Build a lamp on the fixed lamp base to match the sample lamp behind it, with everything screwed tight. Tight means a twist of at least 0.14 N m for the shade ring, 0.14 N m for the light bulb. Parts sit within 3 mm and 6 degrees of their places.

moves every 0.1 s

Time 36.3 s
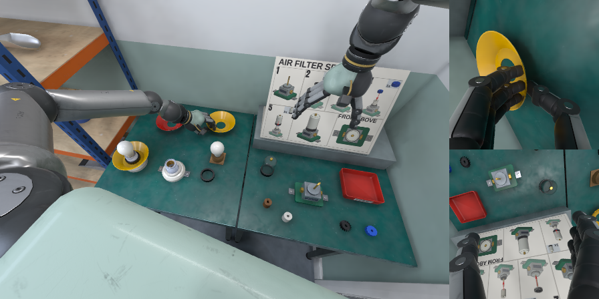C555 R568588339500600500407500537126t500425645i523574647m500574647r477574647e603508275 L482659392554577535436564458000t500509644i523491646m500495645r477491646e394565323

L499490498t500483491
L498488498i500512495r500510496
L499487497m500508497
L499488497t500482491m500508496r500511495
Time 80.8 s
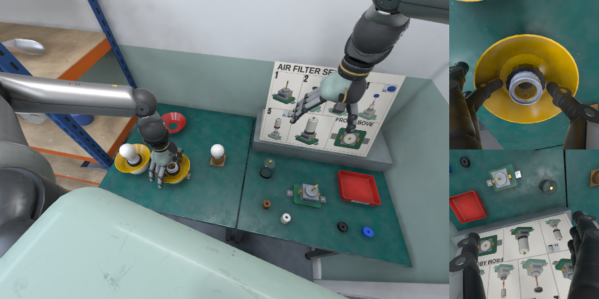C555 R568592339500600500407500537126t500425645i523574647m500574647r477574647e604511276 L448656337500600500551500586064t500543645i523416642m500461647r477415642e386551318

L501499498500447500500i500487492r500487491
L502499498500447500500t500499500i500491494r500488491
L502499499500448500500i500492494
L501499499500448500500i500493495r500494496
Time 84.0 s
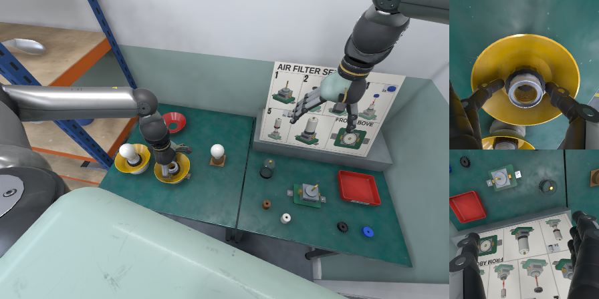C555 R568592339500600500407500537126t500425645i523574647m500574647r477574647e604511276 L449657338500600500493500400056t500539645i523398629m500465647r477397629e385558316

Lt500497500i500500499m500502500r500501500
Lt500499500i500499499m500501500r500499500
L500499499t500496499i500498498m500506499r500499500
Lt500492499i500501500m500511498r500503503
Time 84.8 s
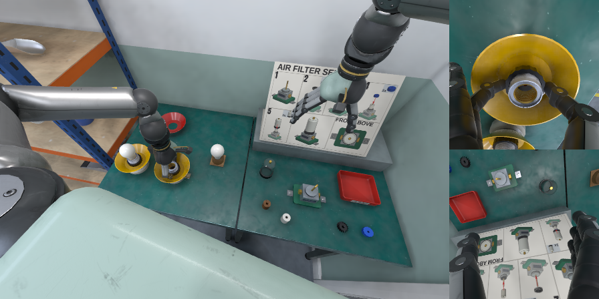C555 R568592339500600500407500537126t500425645i523574647m500574647r477574647e604511276 L449657338500600500493500400051t500537645i523411640m500468646r477405635e385558316

Lr500507505
hold
L500499499500501501500i500501500
L501499499500507500500i500502501m500513497r500504503
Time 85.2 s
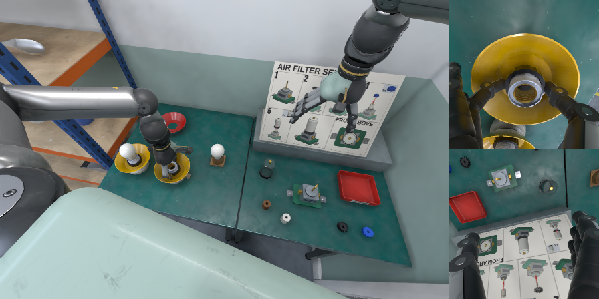C555 R568592339500600500407500537126t500425645i523574647m500574647r477574647e604511276 L449657338500600500491500400051t500537645i523411640m500468647r477411640e385558317

L501500499500516500500i500504502r500505503
L501499499501525500500i500505503r500503502
L501499499501532500500i500505503r500500499
L501499498500537500500i500504502r500500499
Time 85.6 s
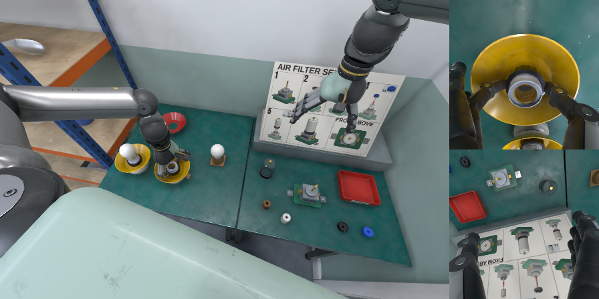C555 R568592339500600500407500537126t500425645i523574647m500574647r477574647e604511276 L449657338500600500452500412051t500537645i523416643m500468646r477415642e385558316

L501499498500540500500r500501501
L501499498500541500500i500502501r500505503
L501499498500540500500i500502501r500504502e503497503
L501499498500540500500i500502501r500499499
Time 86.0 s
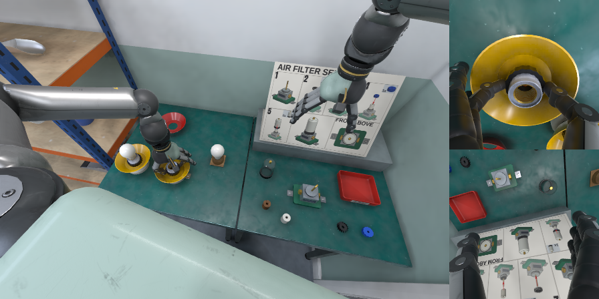C555 R568593339500600500407500537126t500425645i523574647m500574647r477574647e604511276 L449658338500600500410500457051t500537645i523419644m500468646r477418644e385558317

L501499498500542500500r500500499
L501499498500541500500r500502501
L501499498500541500500
L501499498500541500500i500501500r500504502
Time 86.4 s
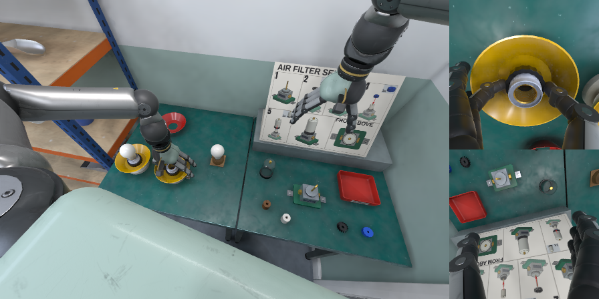C555 R568593339500600500407500537126t500425645i523574647m500574647r477574647e604511276 L449658338500600500402500517051t500537645i523420645m500468646r477419644e385558317

L501499498500541500500
L501499498500541500500
L501499498500542500500i500501500e502497502
L500499498500541500500
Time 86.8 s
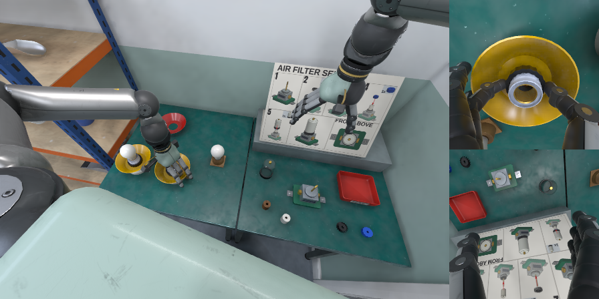C555 R568594339500600500407500537126t500425645i523574647m500574647r477574647e605512276 L449659337500600500431500572051t500537645i523422645m500468646r477422645e385558317

L500499498501540500500
L500499498500541500500
L500499498500541500500
L500499498500541500500
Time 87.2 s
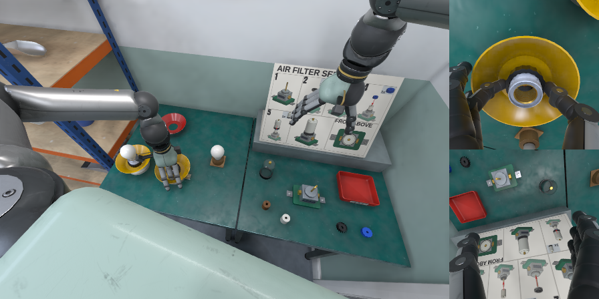C555 R568594339500600500407500537126t500425645i523574647m500574647r477574647e605512276 L449659337500600500486500599051t500537645i523422645m500468646r477422645e385558317

L500499498500541500500e502497503
L500499498500541500500
L500499498500540500500
L500500499500541500500
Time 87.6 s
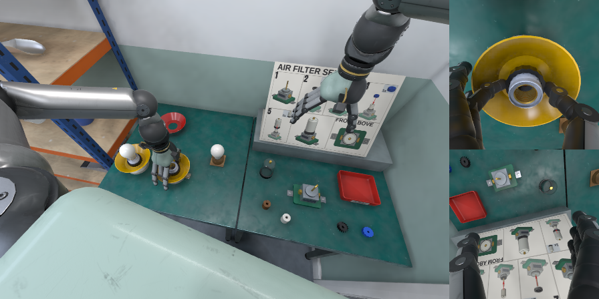C555 R568592339500600500407500537126t500425645i523574647m500574647r477574647e604511275 L448658337500600500547500588051t500537645i523422645m500468646r477422645e385556317

L500500499500541500500
L500499499500538500500
L500499499500534500500
L500500499500528500500
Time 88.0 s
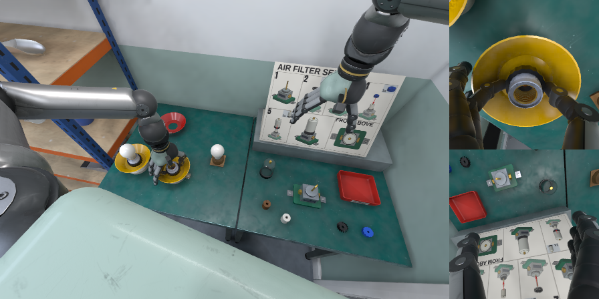C555 R568593339500600500407500537126t500425645i523574647m500574647r477574647e604511276 L448658338500600500586500550051t500537645i523422645m500468646r477422645e385556317

L501500499500521501500
L501500499500511501500
L500500498500503500500
L500499498
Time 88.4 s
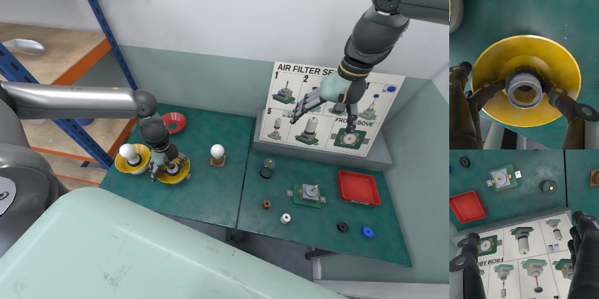C555 R568593339500600500407500537126t500425645i523574647m500574647r477574647e604511276 L448658338500600500593500537051t500536645i523422645m500468646r477422645e385556317

hold
Lt500493499m500510499
L500498498t500498500m500503500
L500497498t500501500m500499500
L500496498
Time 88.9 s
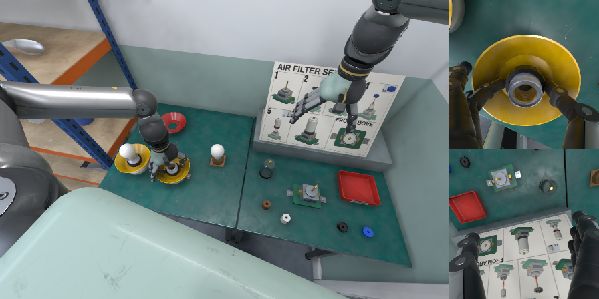C555 R568593339500600500407500537126t500425645i523574647m500574647r477574647e604511276 L448657337500600500593500538054t500538645i523422645m500466647r477422645e385556317

L501496498500498500500t500501500
L500497499500490500500m500499500
L500498499501480500500t500503500m500497500
L500498499501468500500t500505500i500492496m500493500r500492496
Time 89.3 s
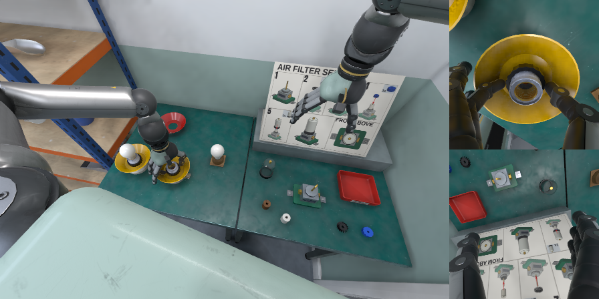C555 R568592339500600500407500537126t500425645i523574647m500574647r477574647e604511276 L448657337500600500582500557058t500540645i523422645m500465647r477421645e384556316

L501499498500458500500t500506499i500486493m500494500r500486492
L501499498500453500500t500503500i500486492r500485491
L501499498500449500500t500500499i500487491r500487491
L502499498500448500500t500499500i500488491r500489491
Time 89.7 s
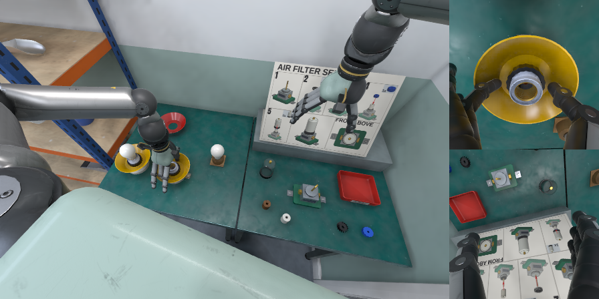C555 R568593339500600500407500537126t500425645i523574647m500574647r477574647e604511276 L448657337500600500522500597066t500543645i523405635m500460647r477405635e384557316

L502500498500447500500r500492493
L502499499500448500500t500499500
L501499499500448500500i500498498r500497498
L501499500500448500500
